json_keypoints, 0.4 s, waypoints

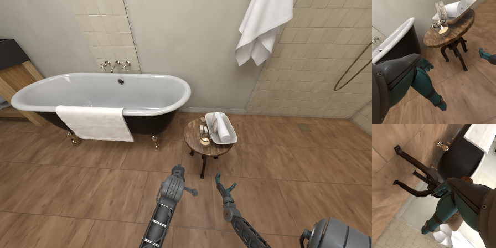R 317 -497 307, 25 -96 -12, 96 26 -11, 96, tips 15 -12 123, 21 106 124, 4 106 125, -12 107 121. L 446 -195 521, 0 0 -100, -74 67 0, 96, tips 15 12 123, 21 -106 124, 4 -106 125, -13 -107 122. Base. Camera 224 -52 1201, 56 -45 -70, -63 -78 0
{"right": {"points": [287.7, -381.9, 320.9, 261.7, -512.4, 312.9, 373.0, -482.2, 300.6], "thumb": [15.0, -12.0, 122.8], "index": [21.4, 106.1, 123.8], "middle": [4.3, 105.9, 125.1], "ring": [-12.4, 106.6, 121.5]}, "left": {"points": [445.5, -195.9, 641.5, 402.6, -156.7, 521.5, 489.0, -234.2, 521.4], "thumb": [15.0, 12.0, 123.1], "index": [21.1, -105.6, 124.2], "middle": [4.0, -106.2, 125.3], "ring": [-12.6, -106.9, 121.5]}, "base": [0.0, 0.0, 0.000]}

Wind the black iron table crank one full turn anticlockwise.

{"done": true}
